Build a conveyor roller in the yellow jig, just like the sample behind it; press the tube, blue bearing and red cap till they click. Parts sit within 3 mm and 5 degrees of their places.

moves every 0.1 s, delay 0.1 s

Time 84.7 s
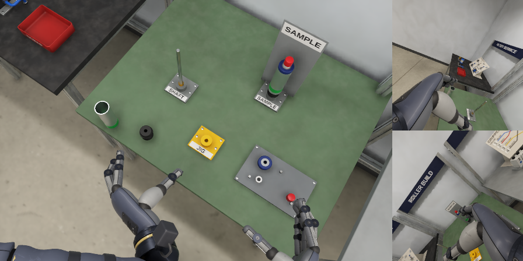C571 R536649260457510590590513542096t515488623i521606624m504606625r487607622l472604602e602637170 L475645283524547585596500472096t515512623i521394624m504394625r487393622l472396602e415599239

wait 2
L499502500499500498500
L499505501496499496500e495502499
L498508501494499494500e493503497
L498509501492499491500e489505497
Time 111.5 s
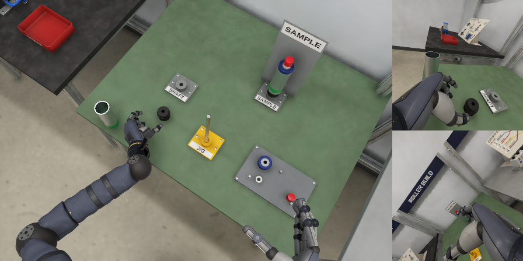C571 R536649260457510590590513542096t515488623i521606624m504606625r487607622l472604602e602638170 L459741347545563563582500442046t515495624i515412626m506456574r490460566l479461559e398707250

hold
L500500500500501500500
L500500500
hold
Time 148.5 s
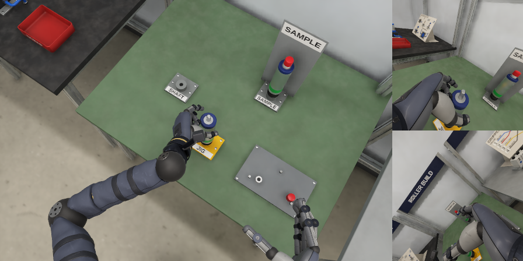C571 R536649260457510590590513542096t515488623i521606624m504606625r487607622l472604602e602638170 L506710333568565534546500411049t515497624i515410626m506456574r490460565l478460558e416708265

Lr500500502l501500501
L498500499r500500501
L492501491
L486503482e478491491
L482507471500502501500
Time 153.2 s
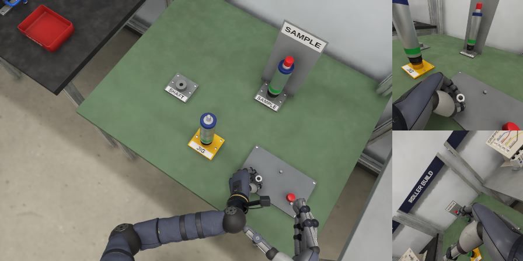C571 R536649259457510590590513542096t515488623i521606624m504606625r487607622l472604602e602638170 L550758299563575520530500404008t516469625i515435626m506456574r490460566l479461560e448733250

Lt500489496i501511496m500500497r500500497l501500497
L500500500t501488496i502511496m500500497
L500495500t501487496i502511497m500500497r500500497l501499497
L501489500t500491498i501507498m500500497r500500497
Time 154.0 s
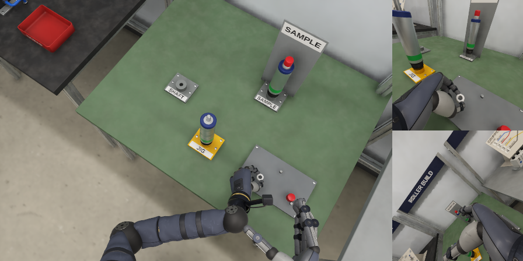C571 R536649260457510590590513542096t515488623i521606624m504606625r487607622l472604602e602638170 L550750299563575520530500404007t515468625i515436625m507456567r490460560l479460554e449732252

L500493500e499497505
hold
hold
hold
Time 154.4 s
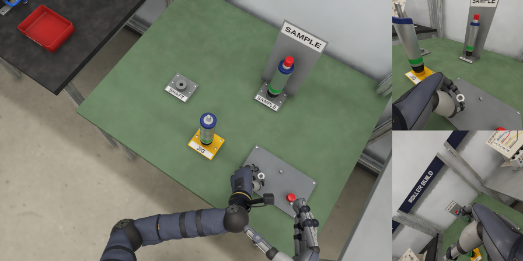C571 R536649260457510590590513542096t515488623i521606624m504606625r487607622l472604602e602638170 L550748299563575519530500404007t515468625i515436625m507456567r490459559l478459554e450731253

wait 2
L498490502
L495479505500499500500
L490469510500498500500
L485463513500498500500
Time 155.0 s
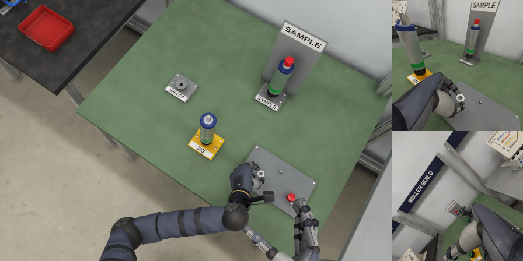C571 R536649260457510590590513542096t515488623i521606624m504606625r487607622l472604602e602638170 L549742301563575520530500405007t515468625i515436625m507456567r490459559l478459554e450731254

L483456514500497500500e497485517
L483452513500497500500e500483519
L482451513500497500500t502493498e501483518
L480453513500497500500t502494498e501483517
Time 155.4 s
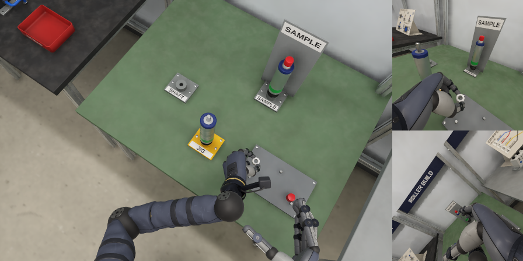C571 R536649260457510590590513542096t515488623i521606624m504606625r487607622l472604602e602638170 L541723307562575523534500406007t515468625i515436625m507456567r490459559l478459554e449725261

L476457517500496500500e496483516
L472463521500496500500t500495499e491483515
L468468524500497500500e485483513
L465471525500497500500e481484510
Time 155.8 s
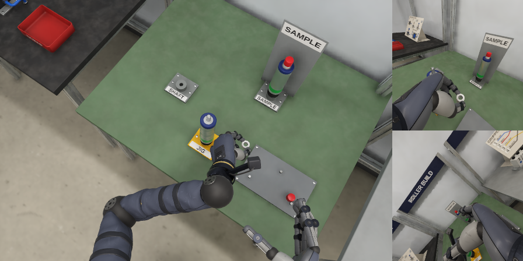C571 R536649260457510590590513542096t515488623i521606624m504606625r487607622l472604602e602638170 L530706315561575526539500408007t517468625i515436625m507456567r490459559l478459554e447718268

L463475525500496500500e478485508
L463479525500496500500
L466484523
L471488520500498500500
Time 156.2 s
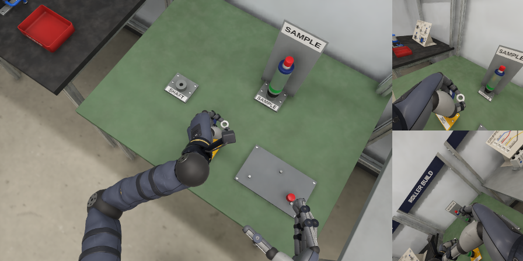C571 R536649260457510590590513542096t515488623i521606624m504606625r487607622l472604602e602638170 L515695325559575529544500410007t517468625i515436625m507456567r490459559l478459554e438711271

L478494515
L485500510
L493506505500499501500
L498509503
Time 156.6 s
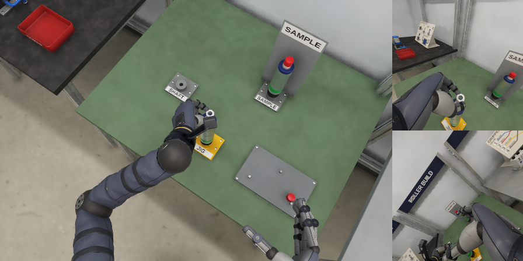C571 R536649260457510590590513542096t515488623i521606624m504606625r487607622l472604602e602638170 L506694331559575530545500411007t517468625i515436625m507456567r490459559l478459554e431709271

L500507501
L500503500
hold
hold
hold
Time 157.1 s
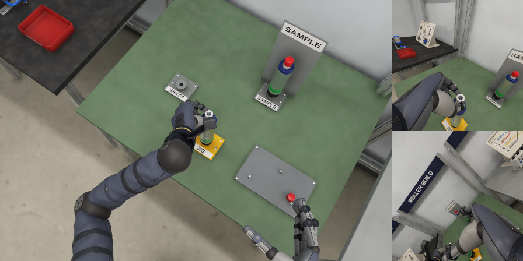C571 R536649260457510590590513542096t515488623i521606624m504606625r487607622l472604602e602638170 L506696332558576530546500411007t517468625i515436625m507456567r490459559l478459554e430710270

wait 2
L500501499
L499503499
L499505500
L500505501t499494498r500499501
L500505500
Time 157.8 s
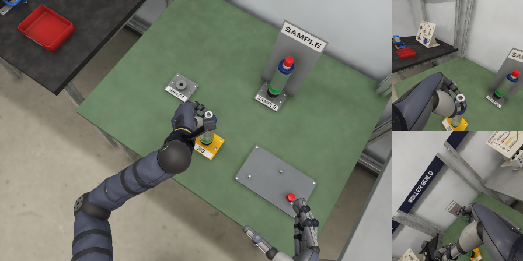C571 R536649260457510590590513542096t515488623i521606624m504606625r487607622l472604602e602638170 L506697332558576530546500411007t517468625i515436625m507456567r490459559l478459554e430711270

L500505500
hold
hold
hold
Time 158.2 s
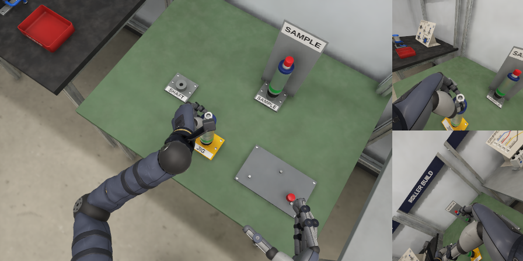C571 R536649260457510590590513542096t515488623i521606624m504606625r487607622l472604602e602638170 L506699332558576530546500411007t516468624i515436625m507456567r490458560l479459554e429711269

L500504499
L500509499e494502496
L500511499
L500511500
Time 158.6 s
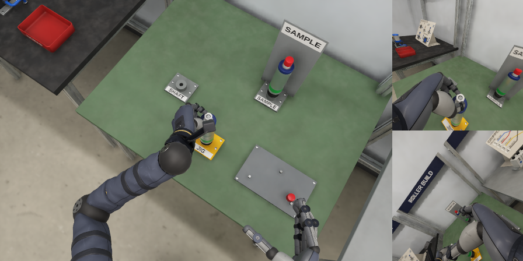C571 R536649260457510590590513542096t515488623i521606624m504606625r487607622l472604602e602638170 L506701332558576530546500411007t516468624i515436625m507456567r490458560l479459554e429712268

L501510500
L501507500t500496499i501505499
L500503500t500499500i500502500
L500502500t500501500i500499500
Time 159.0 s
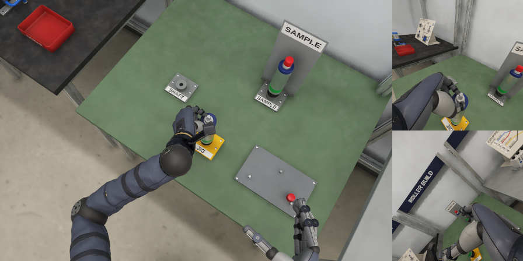C571 R536649260457510590590513542096t515488623i521606624m504606625r487607622l472604602e602638170 L506705332558575530546500411007t516468624i515436625m507456567r490458560l479459554e427713267

Lt500502500i500498500
Lt500503500i500496500
Lt500504500i500495500
Lt499514500i500487500m500500502r500500502l500501502
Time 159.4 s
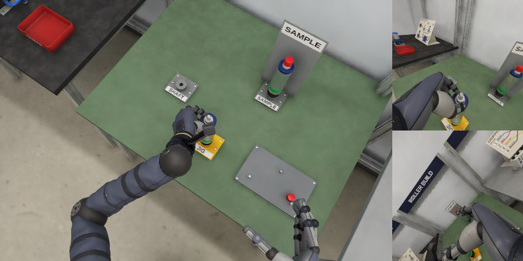C571 R536649259457510590590513542096t515488623i521606624m504606625r487607622l472604602e602638170 L506705332558575530546500411010t517470624i516435625m507456567r490458560l479459554e427713267

L500501500t499512500i499487500m500499504l500501504
Lt499507500i499489500m500500506l500501504
Li499493500r499500502l501501503
Li500499500m499501503l500500502
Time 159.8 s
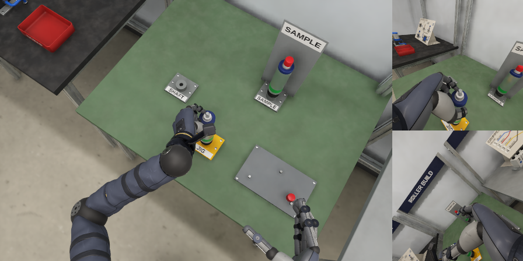C571 R536649260457510590590513542096t515488623i521606624m504606625r487607622l472604602e602638170 L506705332558576530546500411029t515482625i515421625m507456571r490458562l478460557e427713266

Li500505500r500500502
Lm500500501r500500502l500500501
Li500504500
Lr500501501
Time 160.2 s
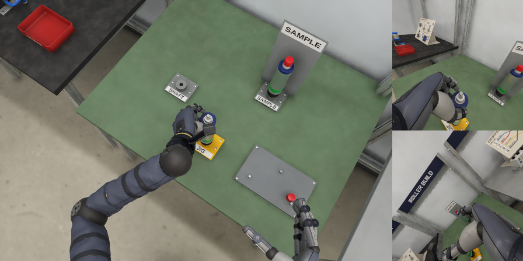C571 R536649260457510590590513542096t515488623i521606624m504606625r487607622l472604602e602638170 L506706332558576530546500411027t515482625i515423625m506457574r490458564l478461559e427713266

Lr500501501
hold
hold
hold
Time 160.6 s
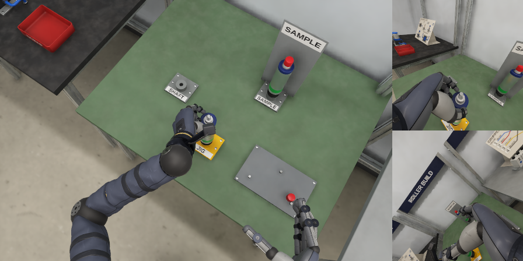C571 R536649260457510590590513542096t515488623i521606624m504606625r487607622l472604602e602638170 L506705332558576530546500411027t515482625i515424625m506456574r490459566l478461559e427713266

L495496492
L491493483500502499500
L495494473500507499500
L504498466500512500500
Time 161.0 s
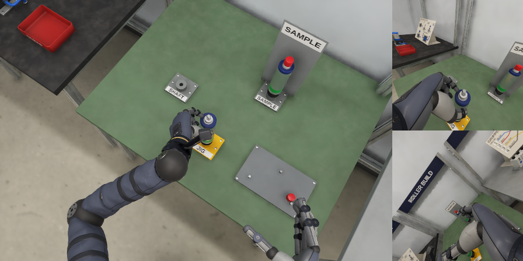C571 R536649260457510590590513542096t515488623i521606624m504606625r487607622l472604602e602638170 L504704327560575529544500410027t515482625i515424625m506456574r490459566l478461559e425713265

L514503465500516500500e487501492
L522507468500518500500e491502494
L526510472500519500500
L527510474500519499500
